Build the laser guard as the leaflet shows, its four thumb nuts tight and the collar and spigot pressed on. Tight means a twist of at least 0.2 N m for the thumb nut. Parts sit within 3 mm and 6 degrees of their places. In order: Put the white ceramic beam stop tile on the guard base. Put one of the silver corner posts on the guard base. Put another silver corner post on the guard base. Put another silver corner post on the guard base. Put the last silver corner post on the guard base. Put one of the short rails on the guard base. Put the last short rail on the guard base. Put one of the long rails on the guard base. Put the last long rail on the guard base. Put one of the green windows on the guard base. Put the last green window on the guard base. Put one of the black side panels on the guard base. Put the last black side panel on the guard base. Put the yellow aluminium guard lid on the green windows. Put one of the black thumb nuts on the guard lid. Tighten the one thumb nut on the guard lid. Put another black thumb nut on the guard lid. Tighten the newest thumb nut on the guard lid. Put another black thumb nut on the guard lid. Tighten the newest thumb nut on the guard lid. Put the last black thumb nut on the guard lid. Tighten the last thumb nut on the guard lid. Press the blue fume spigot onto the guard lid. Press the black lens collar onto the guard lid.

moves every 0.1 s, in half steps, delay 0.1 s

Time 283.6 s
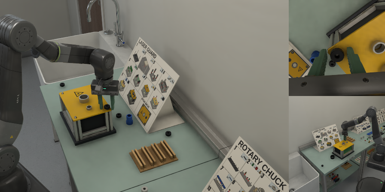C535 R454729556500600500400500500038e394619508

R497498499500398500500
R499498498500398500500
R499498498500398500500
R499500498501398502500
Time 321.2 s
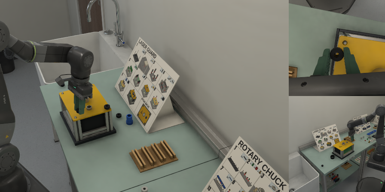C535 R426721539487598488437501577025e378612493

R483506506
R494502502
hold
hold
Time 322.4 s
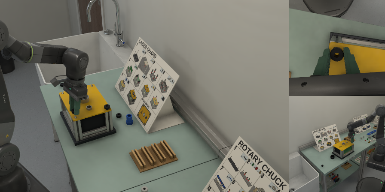C535 R422723541487598489437500577025e377612494

R501506496
R501510496500498500500
R500512494
R499510496
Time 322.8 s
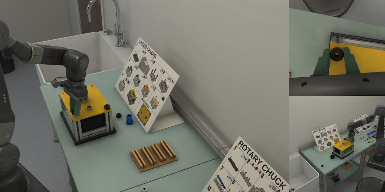C535 R423725541487598489436500577025e378612494

R499506498
R499502498
hold
hold
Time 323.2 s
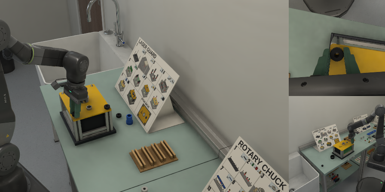C535 R423726540487598489436500577025e378612495

hold
R499502498
hold
R500504500
R500504500
hold
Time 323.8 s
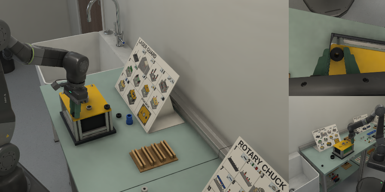C535 R423727540487598489436500577025e378613495

R499502498
hold
hold
R499502498500510500500
R499502498500522500500
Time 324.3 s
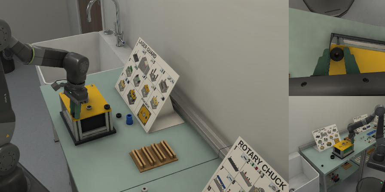C535 R423727541487598489437500577025e379613495

R499504498500534500500
R500504500500546500500
R500504500500558500500
R500504500500566500500
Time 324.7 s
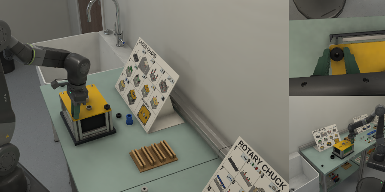C535 R423727541484598492456500590025e379613495

R500502500500568500500
R500504500500570500500
R500504500500570500500
R500504500500570500500
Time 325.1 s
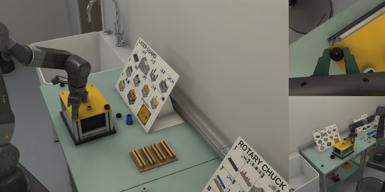C535 R423727541482598501505500600025e378612492

R500504500500570500500
R500504500500570500500
R500504500500570500500
R499502498500570500500
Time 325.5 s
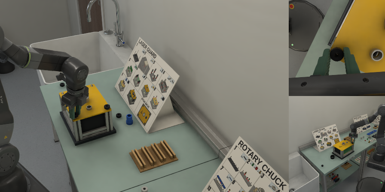C535 R423727541485598509554500584025e376611489

R499504498500570500500
R499504498500570500500
R499502498500570500500
R499502498500570500500
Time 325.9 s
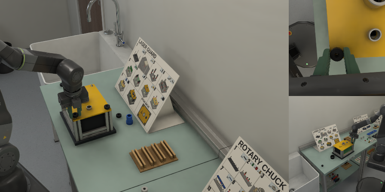C535 R423727541493598516591500541025e373611485

R499502498500570500500
R499504496500568500500
R499502496501568502500
R499502496501570502500
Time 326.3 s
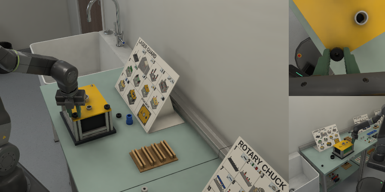C535 R423727541502598518600500490025e370610482

R499504496498570501500
R499504496499570503500
R499504496501570502500
R499502496501570502500
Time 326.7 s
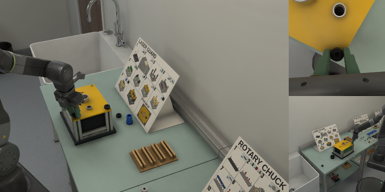C535 R423728541511598515581500442025e369610481

R499502498501570502500
R499504498501570502500
R499504498501570502500
R499504496501570502500
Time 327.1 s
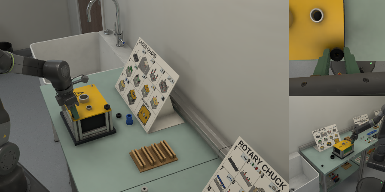C535 R423728541516598508542500409025e369610482

R499504496501570502500
R499504496501570502500
R497504497500570500500
R497504497500570500500
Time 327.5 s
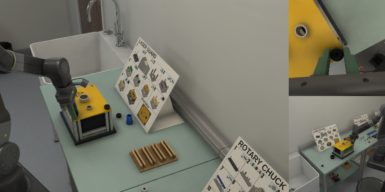C535 R423728540518598500497500400025e370610485

R497502497501570502500
R496502495501570502500
R498502494501570502500
R498504494500570500500
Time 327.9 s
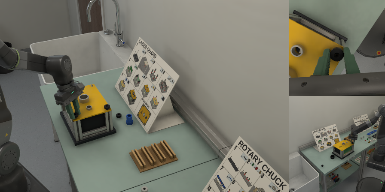C535 R423728540515598491448500415025e372611489

R499502496500570500500
R497502497500570500500
R497502499500570500500
R496502499500570500500
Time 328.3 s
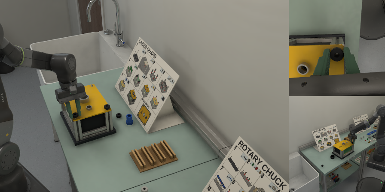C535 R423728540508598484410500457025e374612493

R496502499500570500500
R496502499500566500500
R496502499500554500500
R497502499501540502500
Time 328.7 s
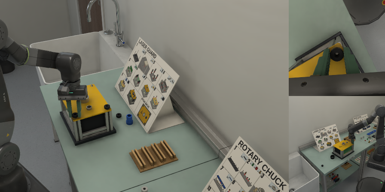C535 R423728540499598483400501506025e376612495

R497502499500522500500
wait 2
R498502501500500500515
R498502501500500500513
hold
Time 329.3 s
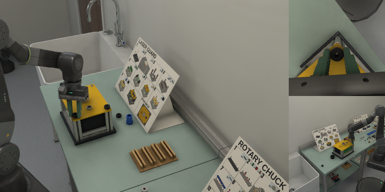C535 R423728540497598483402501520025e377613496

hold
hold
hold
hold
hold
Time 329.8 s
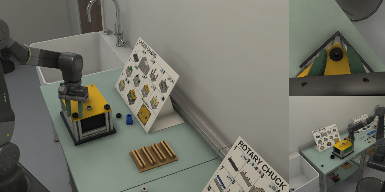C535 R423728540497598483402501520038e377613496

R499500498503474501500
R501498497503448501500
R501498497504424499500
R500500500506408500500
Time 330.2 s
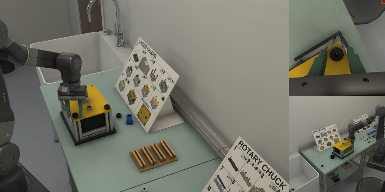C535 R423728540500599483400500501038e376612495

R500500500508402504500
R500498500508400506500
R499500498508400506500
R500500500507400508500
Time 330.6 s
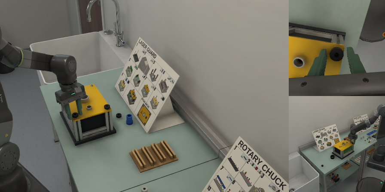C535 R423728540507599492424500435038e373611490

R500498500505400509500
R498498501503400510500
R497500499501400508500
R500500500498400507500
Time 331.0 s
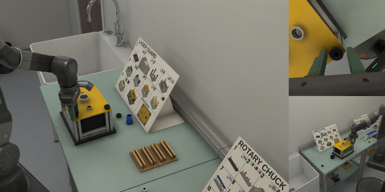C535 R423728540503600500499500400038e372611487

R500498500499400504500
R499498498499400503500
R499500498500400500500
R500500500500400500500
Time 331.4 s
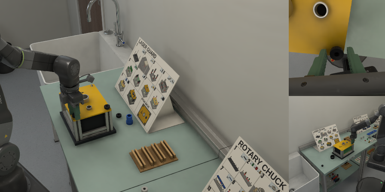C535 R423728540500600500567500426038e373611488

R500500500500400500500
R500498500500400500500
R499498498499400498500
R499498498499400498500
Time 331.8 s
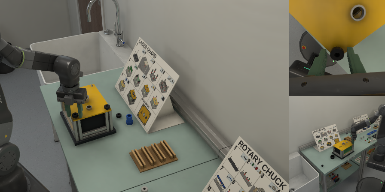C535 R423728540499600500598501483038e373611488

R499498498500400500500
R500500500500400500500
R500500500500400500500
R499500498500400500500
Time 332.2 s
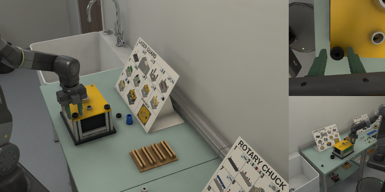C535 R423728540500600500578500562038e373611488

R500500500500400500500
R500500500500400500500
R500500500500400500500
R499500498500400500500
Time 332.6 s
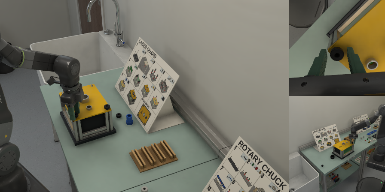C535 R423728541500600500515500599038e373611488

R499500498500400500500
R497500499500404500500
R499500498502422499500
R499500498502442499500
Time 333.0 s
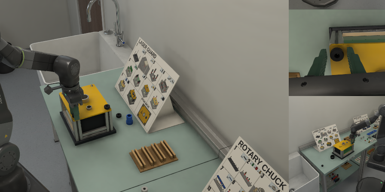C535 R423728541500600500446500584038e373611488

R500500500500468500500
hold
hold
hold
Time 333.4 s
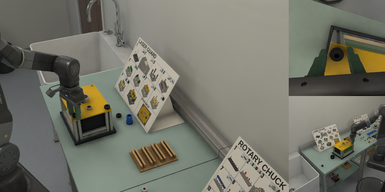C535 R423728541500600500430500571038e373611488

R499498498500500500462
R500498500
hold
R500500500
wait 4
R500500500500526500500
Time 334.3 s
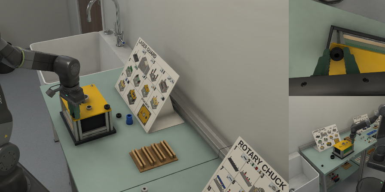C535 R423728541500600500430500571025e373611488

R500500500500554500500
R500500500500578500500
R500500500500594500500
R500500500500600500500
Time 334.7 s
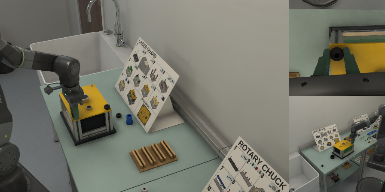C535 R423728541500600500459500591025e373611488

R500500500500602500500
R500500500500602500500
R500500500500602500500
R502500499500600500500
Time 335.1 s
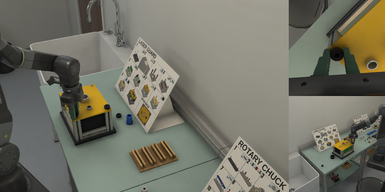C535 R423728541500600500524500597025e373611488

R502500499500600500500
R501500497500602500500
R499500498500602500500
R499500498500602500500
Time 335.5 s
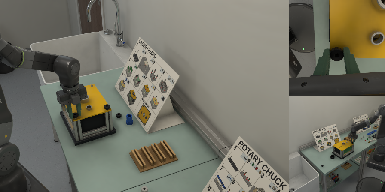C535 R423728541500600500584500554025e373611488

R499500498500602500500
R499500498500602500500
R499500498500602500500
R499500498500602500500
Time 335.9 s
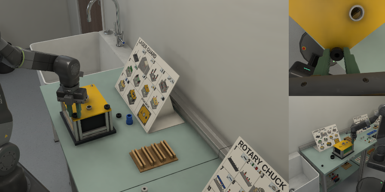C535 R423728541500600500596500471025e373611488

R497500497500602500500
R497500499501602502500
R497500499501602502500
R497500499500602500500
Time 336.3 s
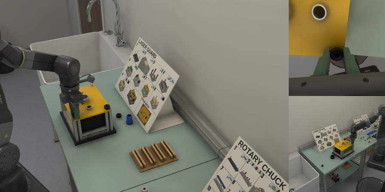C535 R423728540500600500549500413025e373611488

R498500501500600500500
R498500501502600499500
R500500500502602499500
R498500501500602500500
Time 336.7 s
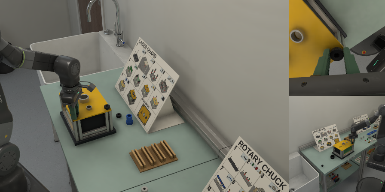C535 R423728540500600500485500401025e373611488

R498500501500602500500
R498500501502602499500
R498500501502602499500
R500500500502602499500
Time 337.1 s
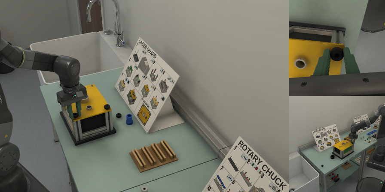C535 R423728540500600500415500447025e373611488

R500500500502598499500
R500500500500580500500
R500500500500558500500
R500500500502532499500
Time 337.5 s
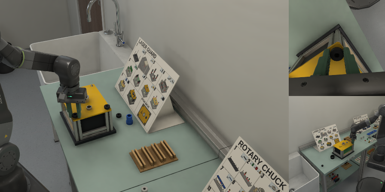C535 R423728541500600500401500514025e373611489

hold
hold
R500500500500500500515
R500500500500500500513
hold
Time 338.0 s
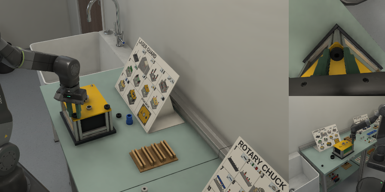C535 R423728541500600500404500528025e373611488

hold
hold
hold
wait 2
R500498500500474500500
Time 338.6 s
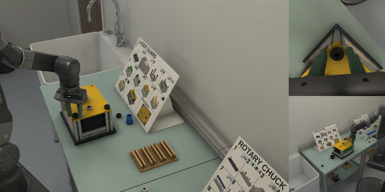C535 R423728541500600500404500528038e373611488

R500498500500446500500
R500500500500422500500
R500500500500406500500
R499500498500400500500
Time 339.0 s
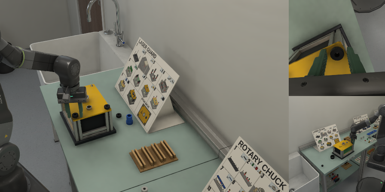C535 R423728541500600500401500484038e373611488

R499500498500400500500
R500500500500398500500
R498498501500398500500
R497498499500398500500
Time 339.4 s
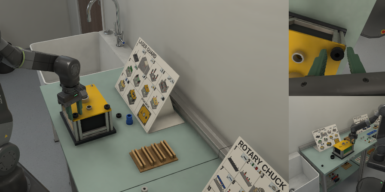C535 R423728541500600500433500426038e374611489

R499500498500398500500
R499500498500398500500
R499500498500398500500
R499500498500398500500
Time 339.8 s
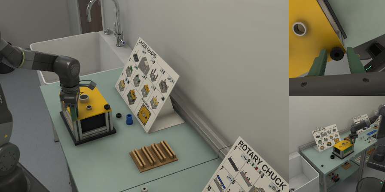C535 R423728540500600500512500401038e373611488

R499500498500398500500
R500498500500398500500
R500498500500398500500
R500500500499398498500
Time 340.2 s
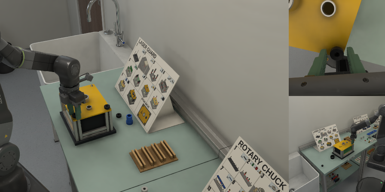C535 R423728540499600500578501437038e373611488

R500500500499398498500
R498500501500398500500
R498500501500400500500
R500500500500400500500
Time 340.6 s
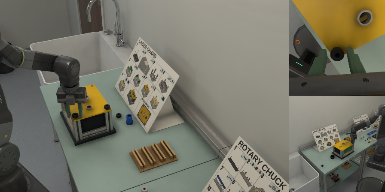C535 R423728541500600500600500509038e373611488

R499498498500398500500
R499498498500398500500
R499500498500398500500
R500500500500398500500
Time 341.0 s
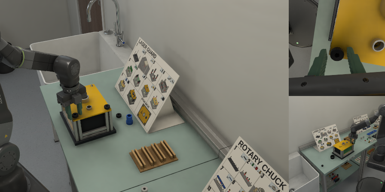C535 R423728541500600500573500568038e373611488

R500500500500398500500
R498498501500398500500
R498498501500398500500
R499500498502398499500
